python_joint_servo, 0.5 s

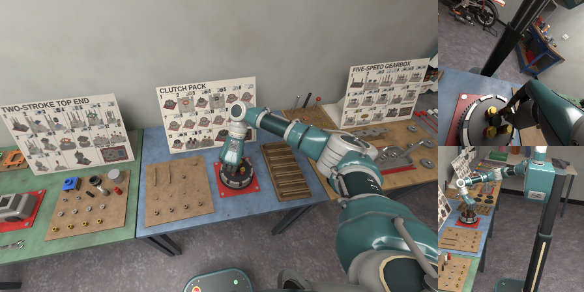R joints 56 36 -72 74 100 -97 -116, 467 -141 905, -2 2 -100, -87 49 3, 1, tips 16 34 124, 16 57 126, 7 45 66, -10 42 58, -21 41 53. Torso joints 814. Base. Head -11 53. Camera 127 -18 1527, 59 -11 -80, -19 -98 0
arm.servo_j([0.983, 0.627, -1.249, 1.293, 1.739, -1.694, -2.023])
arm.gripper.move(0.001)
arm.move_thumb(0.016, 0.034, 0.124)
arm.move_index(0.016, 0.057, 0.126)
arm.move_middle(0.007, 0.045, 0.066)
arm.move_ring(-0.010, 0.042, 0.058)
arm.move_little(-0.021, 0.041, 0.053)
torso.move(0.814)
base.move(0.000, 0.000, 0.000)
head.move(-0.192, 0.924)

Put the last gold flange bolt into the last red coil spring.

arm.servo_j([0.858, 0.784, -1.132, 1.482, 1.737, -1.367, -1.527])
arm.gripper.move(0.000)
arm.move_thumb(0.016, 0.042, 0.122)
arm.move_index(0.017, 0.049, 0.123)
